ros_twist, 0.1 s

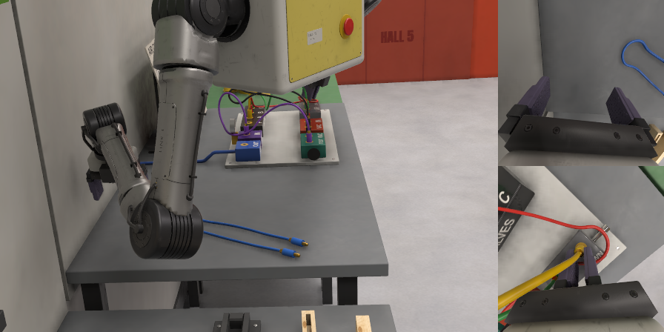R 455 -737 86, 38 -3 -93, -5 -100 1, 13. L 309 222 118, 13 -20 -97, -86 -51 -1, 94. Base. Camera -772 1081 665, 60 -72 -35, -78 -62 -6

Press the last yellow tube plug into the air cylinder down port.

right_twist: {linear: {x: -0.001, y: 0.009, z: -0.034}, angular: {x: 0.04, y: 0.07, z: 0.03}}
right_gripper: {position: 0.000}
left_twist: {linear: {x: 0.000, y: 0.000, z: 0.000}, angular: {x: 0.00, y: 0.00, z: 0.00}}
left_gripper: {position: 0.094}
cmd_vel: {linear: {x: 0.000, y: 0.000}, angular: {z: 0.00}}
